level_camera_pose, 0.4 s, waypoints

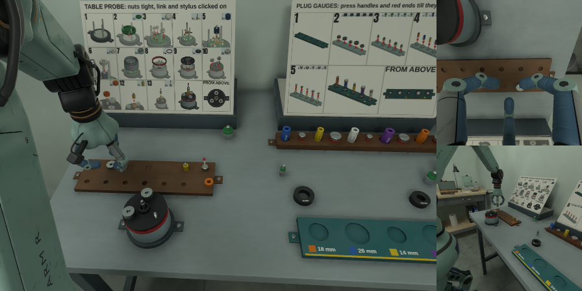R -270 505 435, 0 100 -1, -83 0 56, 37, tips 0 -27 132, 23 13 132, -23 13 133. Base. Camera 1467, -2 72 69, 100 2 0
R433626359500600499417500556037t500500500i500500500m500500500 B500500500

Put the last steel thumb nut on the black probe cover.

R426638370500600500415500553037 B500500499
